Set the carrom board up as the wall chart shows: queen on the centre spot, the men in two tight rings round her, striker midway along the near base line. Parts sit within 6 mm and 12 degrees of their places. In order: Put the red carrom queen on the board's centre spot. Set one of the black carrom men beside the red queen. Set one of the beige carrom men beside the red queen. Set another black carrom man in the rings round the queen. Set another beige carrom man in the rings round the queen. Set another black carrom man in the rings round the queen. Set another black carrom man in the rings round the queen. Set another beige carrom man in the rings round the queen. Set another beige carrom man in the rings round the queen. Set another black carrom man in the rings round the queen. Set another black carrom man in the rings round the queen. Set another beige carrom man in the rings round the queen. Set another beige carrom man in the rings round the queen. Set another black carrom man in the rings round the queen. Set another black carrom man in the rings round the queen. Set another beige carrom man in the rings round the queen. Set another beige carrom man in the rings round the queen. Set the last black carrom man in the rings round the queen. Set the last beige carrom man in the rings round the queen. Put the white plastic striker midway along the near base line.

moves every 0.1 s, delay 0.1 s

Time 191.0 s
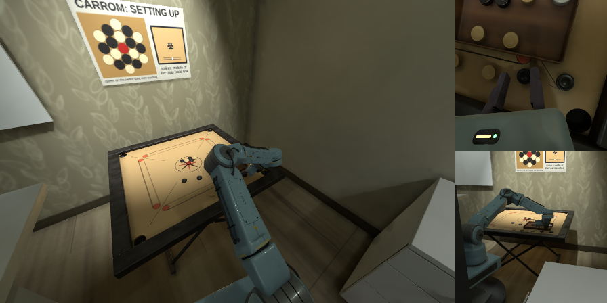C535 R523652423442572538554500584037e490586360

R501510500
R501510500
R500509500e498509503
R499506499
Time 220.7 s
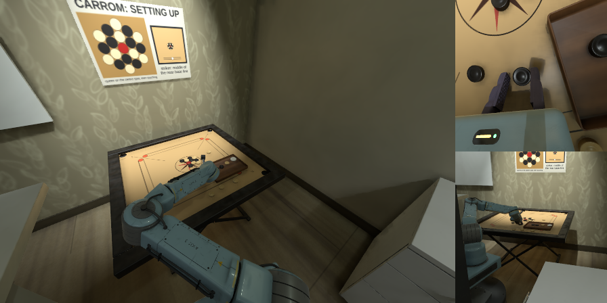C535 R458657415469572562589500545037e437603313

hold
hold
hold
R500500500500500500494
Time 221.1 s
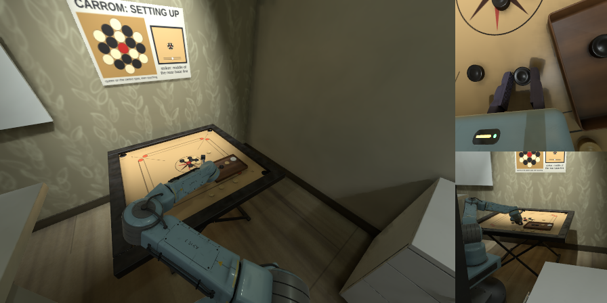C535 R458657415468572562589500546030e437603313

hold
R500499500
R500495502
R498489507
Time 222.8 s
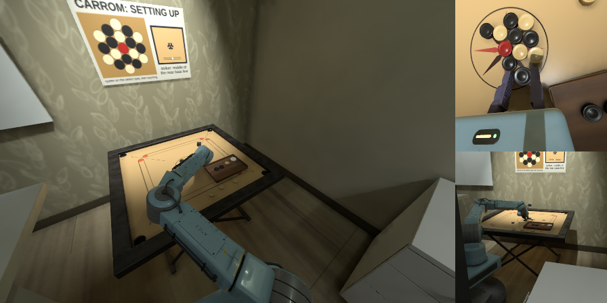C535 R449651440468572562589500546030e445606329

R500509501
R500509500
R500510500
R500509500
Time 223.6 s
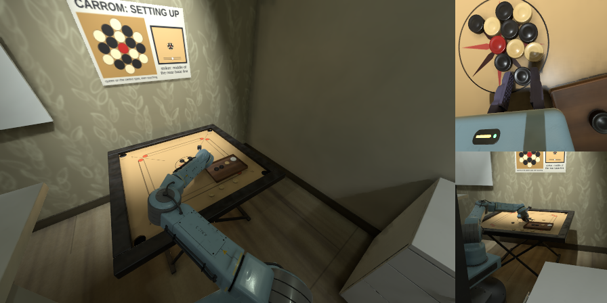C535 R449657440469572562589500545035e444609330

R500500500
R501500499
R504500492
R507500486
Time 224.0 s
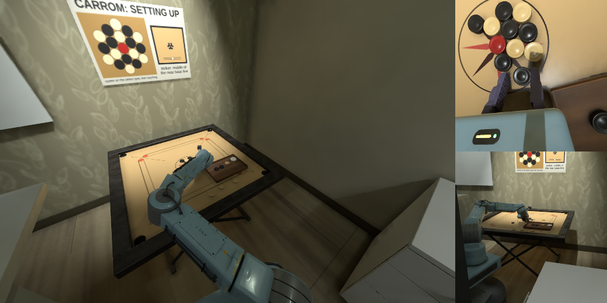C535 R450657439469572562589500545037e444609329

R502500484
R496500487e493500489
R495500492e495503493
hold
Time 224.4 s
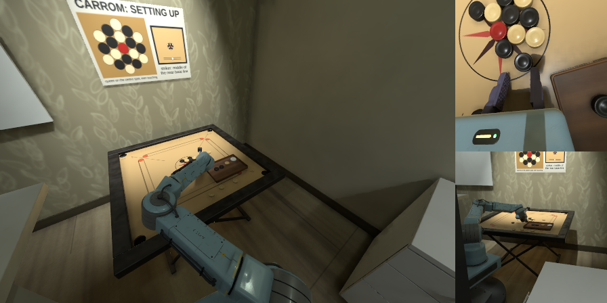C535 R450657433468572562589500545037e441608324

hold
R500500500500500500473
hold
hold
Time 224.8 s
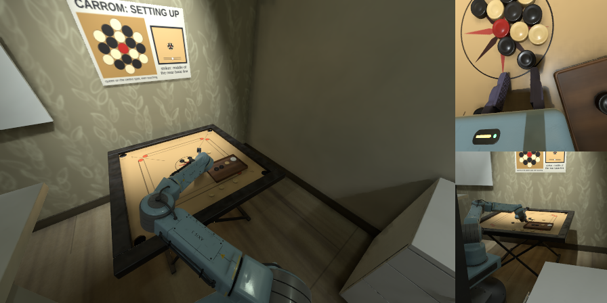C535 R450657433469572562589500545032e441608324

hold
hold
hold
R500500501
R498500504
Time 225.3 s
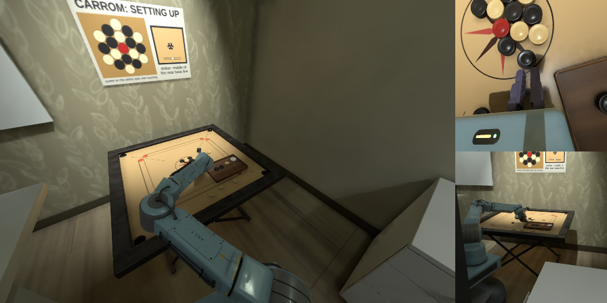C535 R450657433469572562589500545010e441608324

R496500508
R495500510
R496500509
R497501506
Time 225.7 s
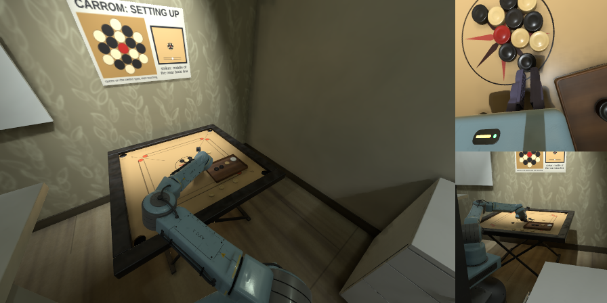C535 R448657436469572562589500545010e442609327

R499500503
R501496499
R506490494500501500527
R516484485500503500500
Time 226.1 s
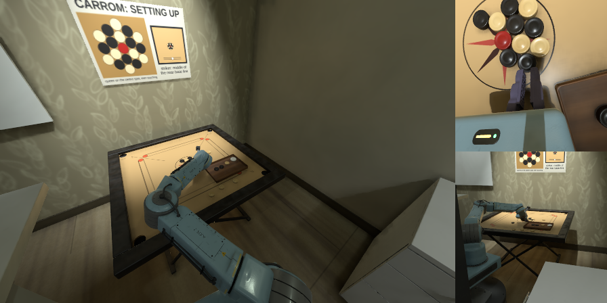C535 R448656437469572562589500545010e443607326

R525482476500504500500
R532486469500505500500e493485481
R537493466500506500500e492490480
R539498465500507500500
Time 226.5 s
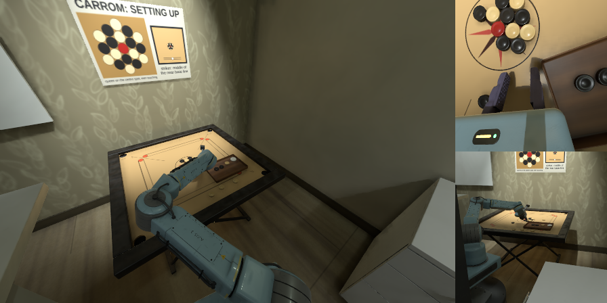C535 R460649426473572564592500539037e440601318

R540499464500507500500
R539501464499507500500
R539501464499507500500e497492488
R539500465500507499500e498495491
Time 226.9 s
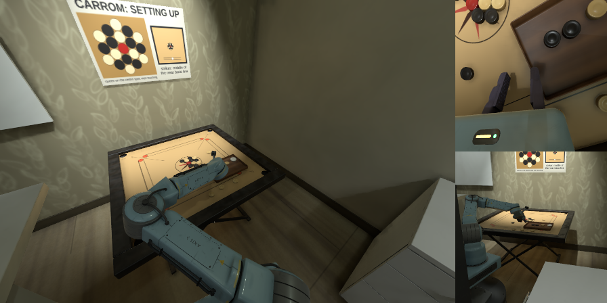C535 R477649410479572566595501530037e438596312

R537501467500507499500e499495493
R529503474500505500500e499498497
R519505483500503500500
R510504492499502500500
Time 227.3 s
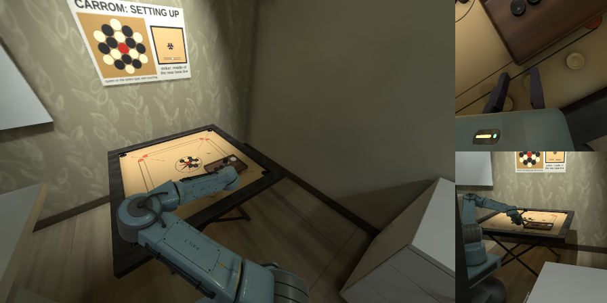C535 R490650398485572568598500522037e438595311

hold
R500500499
hold
R500500500
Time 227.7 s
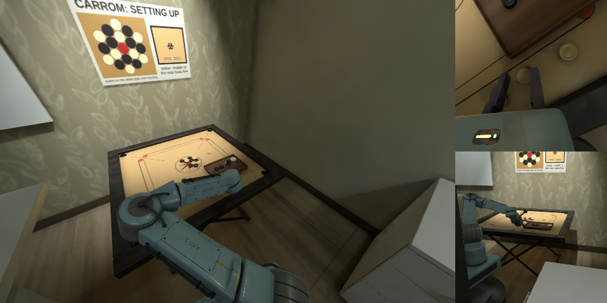C535 R492650396485572568598500521037e438595311

R500504501
R500508500
R500510500
R500510500
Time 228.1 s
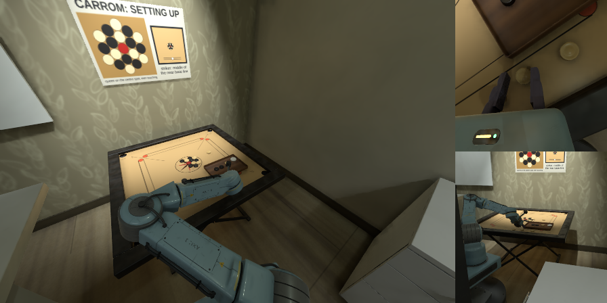C535 R492653397485572568598500521037e438596312

R500509500
R500509499
R499506499
R499503500
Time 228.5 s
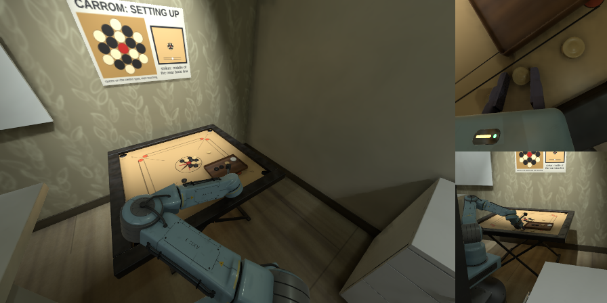C535 R492657396485572568598500521037e438599312

R499501500
hold
R500499500500500500490
hold
R500500500
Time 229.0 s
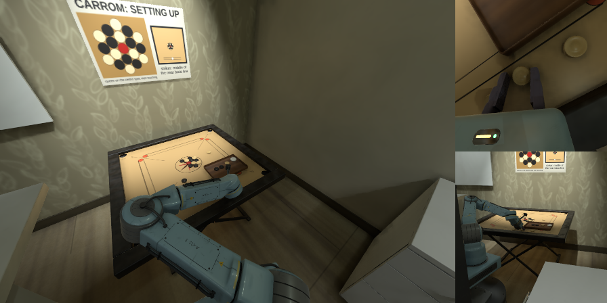C535 R492657396485572568598500521035e438599312

hold
R500500500500500500494
R500495500
R499489501
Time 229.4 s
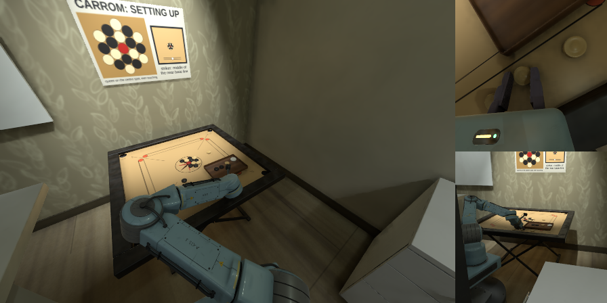C535 R492657396485572568598500521030e438598312

R493484505
R486483511
R477487519e496502492
R469493526
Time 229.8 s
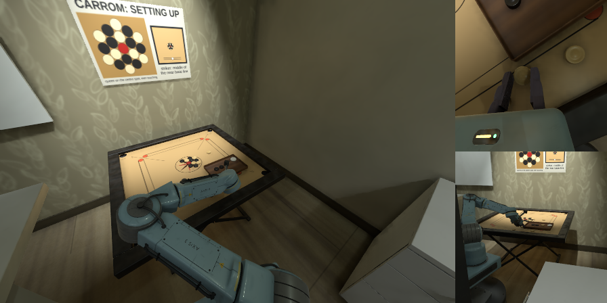C535 R487650400485572568598500521030e437595309

R463498530
R461499531501500500500
R461501531e497513503
R461500531e499513507
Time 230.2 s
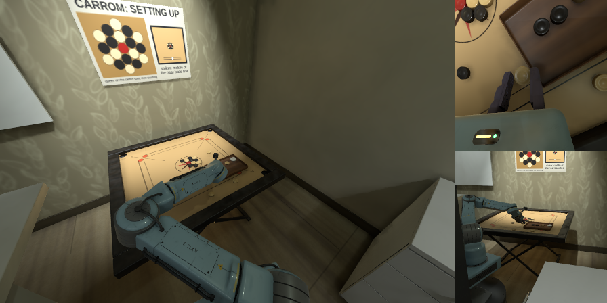C535 R472649413486572568598500521030e436600310

R461500532e501512511
R461501532e502511512
R463504530e503513514
R465508528e504515516
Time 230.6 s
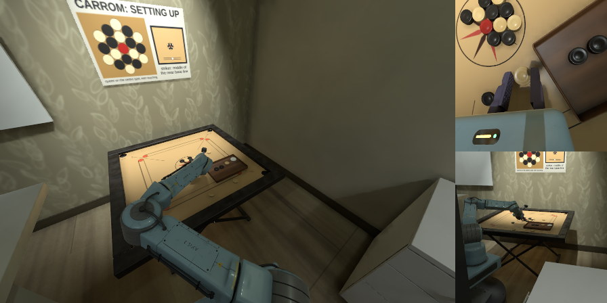C535 R455649426486572568598500520030e437605315

R474509521e503514512
R484508513
R493504506
hold
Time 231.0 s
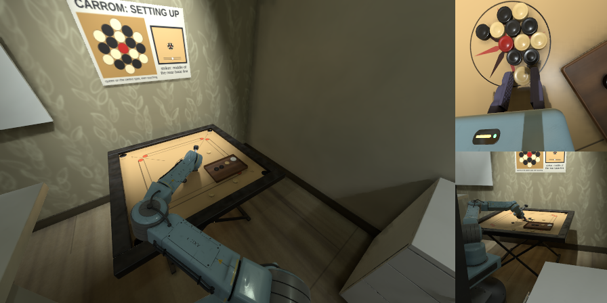C535 R445653434486572568598500521030e438609319

hold
hold
hold
R500504500
R500508500
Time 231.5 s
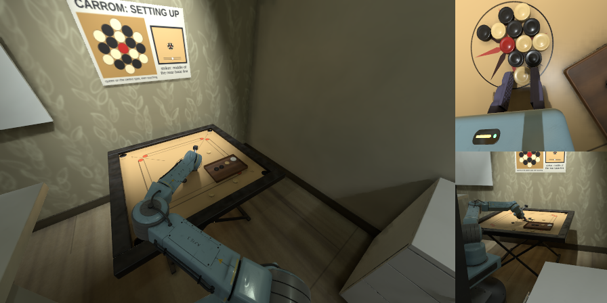C535 R445653434485572568598500521030e438609319

R500510501
R500508503
R500505503
R500502502500500500515
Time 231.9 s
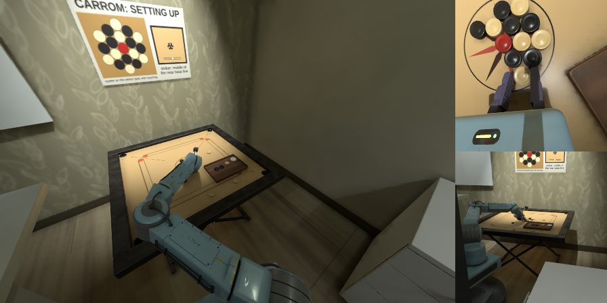C535 R445657435486572568598500521030e438611320

R499501500500500500507
hold
hold
R501499500
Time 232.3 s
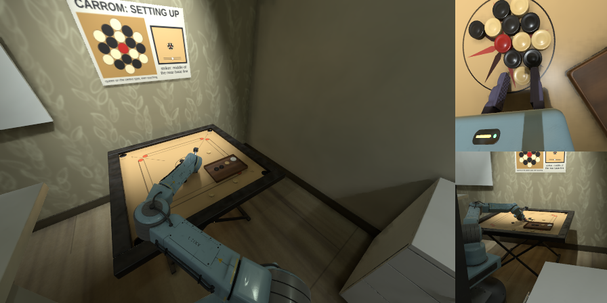C535 R445657435486572568598500521037e438612320

R503495500
R507489498
R519484492499500500500
R532482487498500500500
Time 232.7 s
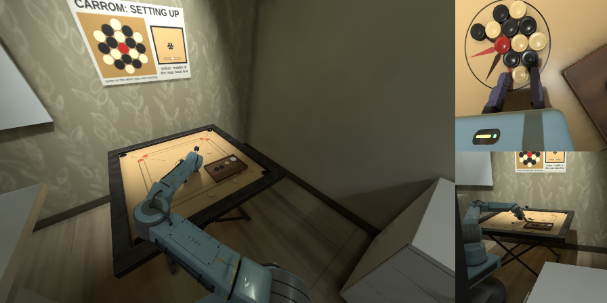C535 R449653433486572568598500521037e439608319

R542486483497500499500e503480497
R547492481497500499500e504484500
R550496480497500499500e506485503
R550499480
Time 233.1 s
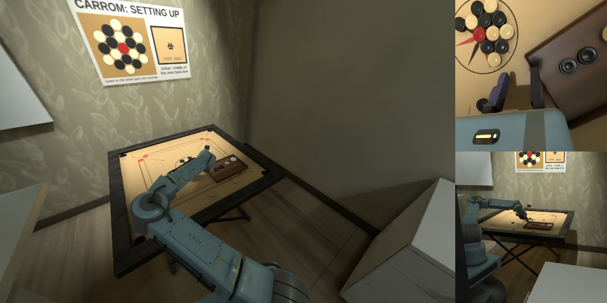C535 R468648426486575565598500521037e440600319

R550501480497500500500
R550501480497500500500
R550500480497500499500e511489513
R549500480497500499500
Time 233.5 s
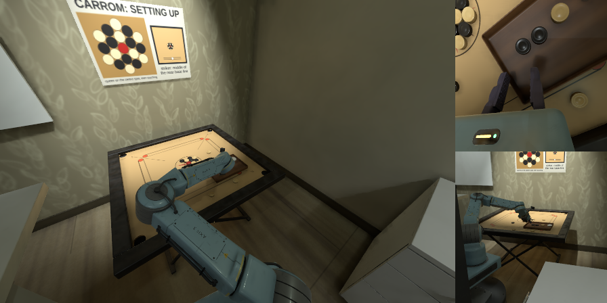C535 R490648417486577562598500521037e445593323

R548502481497501499500
R546503482497501499500
R536505485
R524506490498500500500
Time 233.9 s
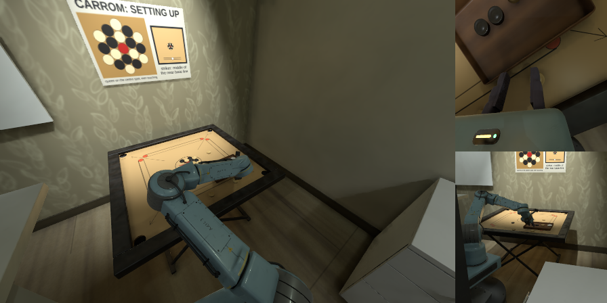C535 R509649409488579560598500521037e451589331

R511504496
hold
hold
R500504500e497507501
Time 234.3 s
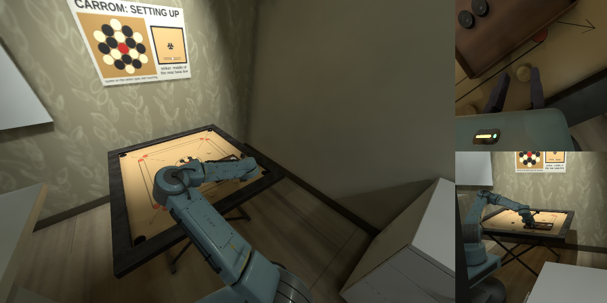C535 R511650408487580559598500521037e453589333

R500508500
R500510500
R500510500
R500510500
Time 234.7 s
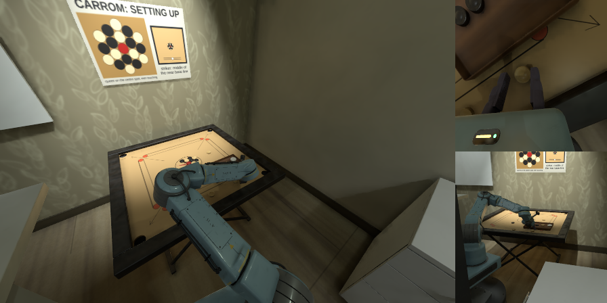C535 R511654408488580559598500521037e452592334

R500509500
R499506500
R498503500
hold
